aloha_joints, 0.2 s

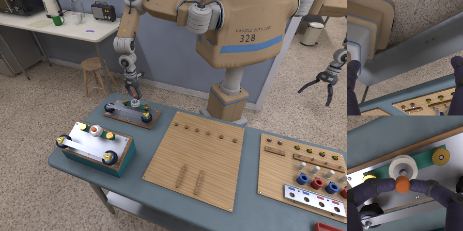R joints 76 140 -125 109 -45 -3 29, -85 -583 971, 0 0 -100, 91 42 0, 14, tips 0 -20 130, 0 11 130. L joints 90 70 -120 119 -50 -8 -27, 292 340 983, 8 -24 -97, 94 34 0, 126, tips 0 75 146, 0 -74 147. Torso joints 671. Base. Camera 753 -684 1653, -65 26 -71, 37 93 0
[1.569, 1.214, -2.091, 2.077, -0.867, -0.133, -0.466, 1.00, 0.000, 0.075, 0.146, 0.000, -0.074, 0.147, 1.325, 2.443, -2.188, 1.894, -0.777, -0.044, 0.509, 0.11, 0.000, -0.020, 0.130, 0.000, 0.011, 0.130, 0.671, 0.000, 0.000, 0.000]

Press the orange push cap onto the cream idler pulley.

[1.569, 1.214, -2.091, 2.077, -0.867, -0.133, -0.466, 1.00, 0.000, 0.075, 0.146, 0.000, -0.074, 0.147, 1.334, 2.437, -2.199, 1.886, -0.772, -0.048, 0.507, 0.00, 0.000, -0.016, 0.128, 0.000, 0.006, 0.127, 0.671, 0.000, 0.000, 0.000]
